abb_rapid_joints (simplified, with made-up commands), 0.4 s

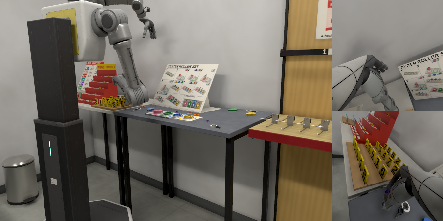R joints 9 12 -51 111 4 -70 32, 463 31 882, -7 13 -99, 88 48 0, 3, tips 18 38 122, 19 65 124, 7 48 71, -11 45 63. L joints 115 37 -89 78 -95 72 -112, 674 -40 1348, 0 0 -100, -100 0 0, 104, tips 9 10 133, 25 -112 135, 7 -113 135, -11 -113 131. Torso joints 891. Base. Camera -953 -1141 1196, 84 51 -19, 51 -86 -3
T_ROB_R: MoveAbsJ [9.3,12.5,-51.2,110.9,3.8,-69.8,32.2], v10, fine, tool0;
T_ROB_R: g_MoveTo 2.5;
T_ROB_R: Set_thumb [17.6,37.9,122.3];
T_ROB_R: Set_index [18.5,65.4,123.8];
T_ROB_R: Set_middle [6.6,47.9,71.5];
T_ROB_R: Set_ring [-10.7,45.3,63.4];
T_ROB_L: MoveAbsJ [114.6,36.8,-89.3,77.8,-94.6,71.9,-112.2], v10, fine, tool0;
T_ROB_L: g_MoveTo 103.7;
T_ROB_L: Set_thumb [8.8,9.9,133.1];
T_ROB_L: Set_index [24.9,-112.5,134.8];
T_ROB_L: Set_middle [6.5,-112.5,135.3];
T_ROB_L: Set_ring [-11.4,-113.3,131.3];
Set_torso [891.4];
Set_base [0.0,0.0,0.0];

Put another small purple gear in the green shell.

T_ROB_R: MoveAbsJ [9.0,14.7,-49.9,115.4,5.5,-72.4,31.6], v60, fine, tool0;
T_ROB_R: g_MoveTo 0.4;
T_ROB_R: Set_thumb [17.6,42.1,120.7];
T_ROB_R: Set_index [19.2,61.2,121.9];
T_ROB_R: Set_middle [6.6,48.1,71.6];
T_ROB_R: Set_ring [-10.6,45.2,63.5];
Set_base [0.0,0.1,0.0];
